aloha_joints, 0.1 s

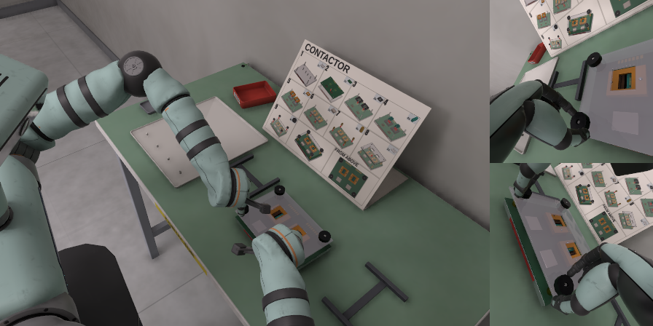R joints 67 66 -55 117 81 -72 59, 512 -156 918, 0 0 -100, 86 51 0, 21, tips 13 16 104, 13 63 105, 5 36 62. L joints 121 24 -107 93 119 -103 173, 503 15 923, 0 -1 -100, -64 -77 0, 12, tips 14 -22 104, 13 -57 105, 6 -36 56. Torso joints 209. Base. Camera 211 -488 1647, 36 61 -70, 86 -51 0
[2.105, 0.414, -1.876, 1.622, 2.075, -1.796, 3.027, 0.15, 0.014, -0.022, 0.104, 0.013, -0.057, 0.105, 0.006, -0.036, 0.056, 1.167, 1.154, -0.967, 2.051, 1.411, -1.265, 1.033, 0.26, 0.013, 0.016, 0.104, 0.013, 0.063, 0.105, 0.005, 0.036, 0.062, 0.209, 0.000, 0.000, 0.000]

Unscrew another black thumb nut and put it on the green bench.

[2.107, 0.417, -1.875, 1.624, 2.077, -1.796, 3.026, 0.15, 0.013, -0.022, 0.104, 0.013, -0.057, 0.105, 0.006, -0.036, 0.057, 1.167, 1.153, -0.967, 2.050, 1.411, -1.265, 1.033, 0.26, 0.013, 0.016, 0.104, 0.013, 0.063, 0.105, 0.005, 0.037, 0.062, 0.209, 0.000, 0.000, 0.000]
